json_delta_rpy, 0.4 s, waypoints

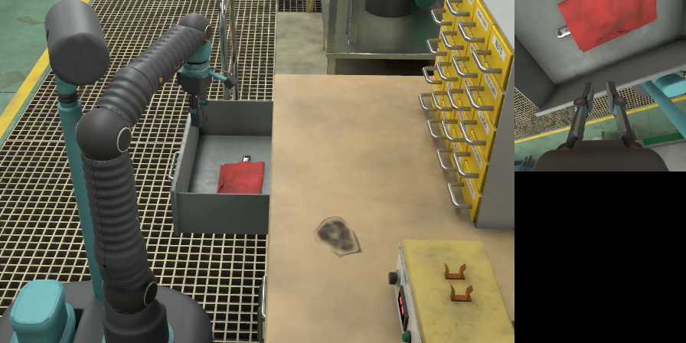R 197 343 170, 0 0 -100, -34 -94 0, 22. Camera 402 -1144 1044, -3 82 -57, 100 4 0

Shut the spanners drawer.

{"arm": {"position": {"x": -53.6, "y": 5.0, "z": -9.8}, "rotation": {"roll": 0.0, "pitch": -0.2, "yaw": 13.7}, "grip": 0.01}}
